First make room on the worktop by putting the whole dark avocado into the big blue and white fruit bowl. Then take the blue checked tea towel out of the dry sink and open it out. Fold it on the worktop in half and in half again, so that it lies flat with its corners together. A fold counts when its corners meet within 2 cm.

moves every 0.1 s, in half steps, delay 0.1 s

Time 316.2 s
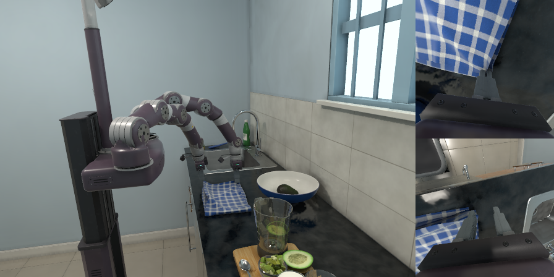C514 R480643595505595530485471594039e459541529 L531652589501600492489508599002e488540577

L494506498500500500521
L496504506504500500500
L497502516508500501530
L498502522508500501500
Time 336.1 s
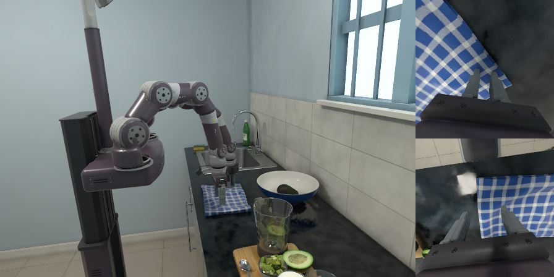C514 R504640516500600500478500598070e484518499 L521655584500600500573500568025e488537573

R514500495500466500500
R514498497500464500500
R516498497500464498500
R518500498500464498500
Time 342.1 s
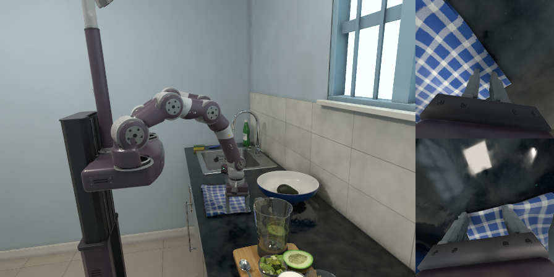C514 R523653514500600500400500502075e494536496 L521653584500600500573500568028e488536573

R495446494500500500504 L492454503500500500516
R480438480 L477438516
R464438469 L461430531500500500511
R461444465 L450434542
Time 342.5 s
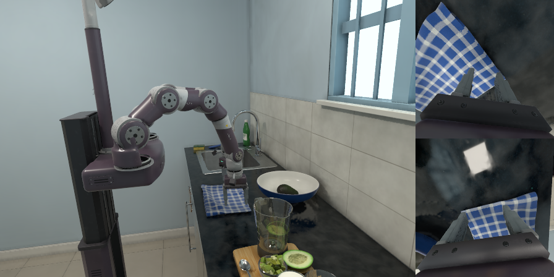C514 R520642512501600501400501502079e492525494 L518642587500600500573500568058e485527574

R465454465500500502503 L444448546500500502507
R469460467 L444454546
R470464469 L444458544500500502507
R472466470 L442462543
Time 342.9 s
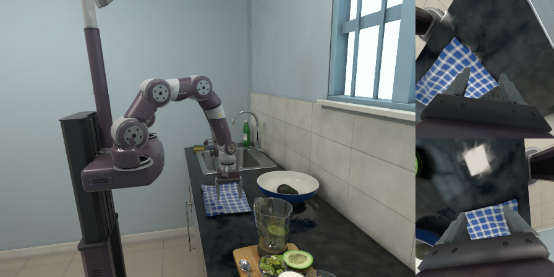C514 R513632505500600501400500502082e488512490 L506631597500600500573500568072e477514580

R472468470 L438464547502500500506
R473472468 L432468549
R473478468498500500506 L432474549500500502505
R476486472 L438482547
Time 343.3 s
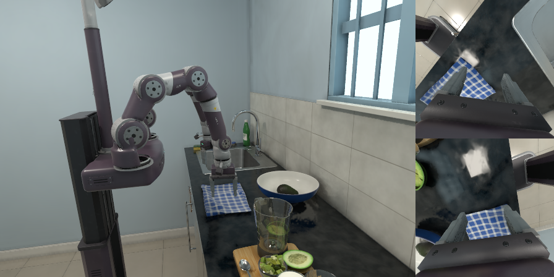C514 R507625498500600501400500502084e484504485 L493624607501600500573500568083e467506586

R482490478500500500496 L446490542
R487494483 L459494531
R491498487 L470494522
L483496511
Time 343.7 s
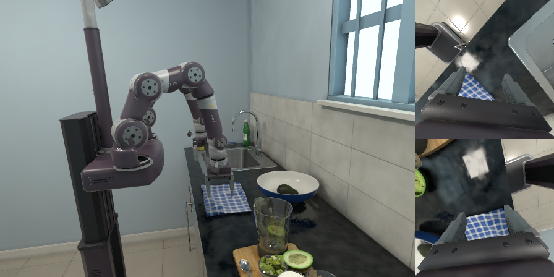C514 R504624494501600501400501502084e482501483 L482622616500600499573500568083e459503592

L494498501502500500505
L498498498
L498498498500500500497
hold
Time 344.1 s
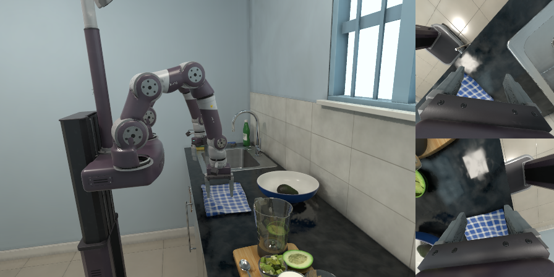C514 R504624494500600500400500502084e482501482 L481622617500600500573500568088e458503593

hold
hold
hold
hold
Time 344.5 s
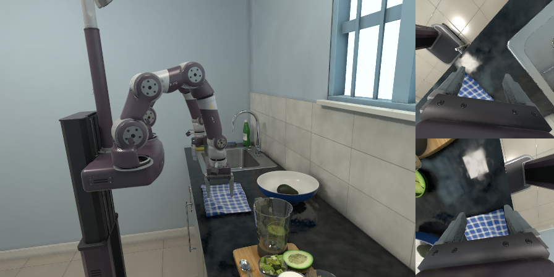C514 R504624494500600500400500502084e482501482 L481622617500600500573500568085e458503593

hold
hold
hold
hold
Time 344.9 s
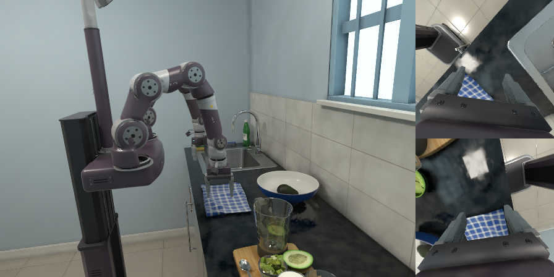C514 R504624494500600500400500502084e482501482 L481622617500600500573500568085e458503593

done
